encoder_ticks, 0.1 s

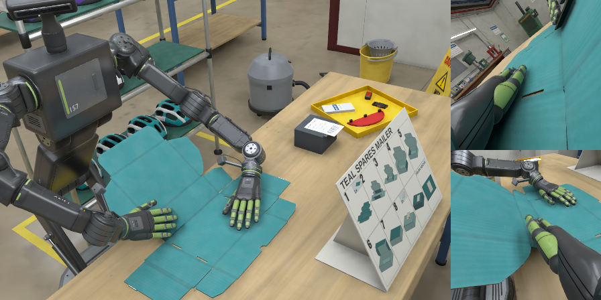R joints 91 42 -126 76 -17 56 130, 438 -159 890, -59 30 -75, 52 85 -6, 30, tips 56 104 74, 27 143 97, 4 154 101, -18 145 98, -40 123 85. L joints 48 18 -44 43 104 -51 -80, 621 90 799, 17 -36 -92, -39 83 -40, 30, tips 56 -104 74, 27 -144 97, 4 -154 101, -18 -145 97, -40 -123 85. Torso joints 441. Base. Camera 1268 -746 1768, -53 64 -55, 80 60 -7
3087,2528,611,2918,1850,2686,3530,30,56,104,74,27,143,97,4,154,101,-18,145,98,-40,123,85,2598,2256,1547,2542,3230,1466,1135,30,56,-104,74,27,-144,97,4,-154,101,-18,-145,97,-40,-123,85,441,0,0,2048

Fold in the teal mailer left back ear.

3090,2527,608,2924,1842,2691,3559,29,56,104,74,27,144,97,4,154,102,-18,144,97,-40,122,85,2604,2254,1535,2535,3218,1465,1148,15,56,-104,74,28,-140,100,3,-148,108,-18,-143,100,-40,-123,85,441,0,0,2048
